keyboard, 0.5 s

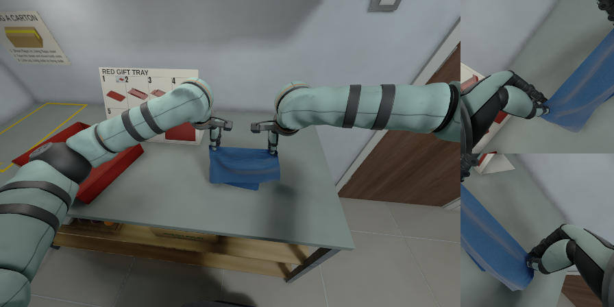R 115 379 368, -2 98 -17, 6 17 98, 0, tips 12 31 104, 17 41 105, 4 40 104. L -56 380 392, -2 98 -18, -20 -18 -96, 0, tips 13 -29 106, 19 -42 105, 2 -41 106. Base. Head 8 36. Camera 1314, -2 73 68, 100 3 0

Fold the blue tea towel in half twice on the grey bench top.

R> a2 r27 s21 k1 L> a3 r27 s22 k1
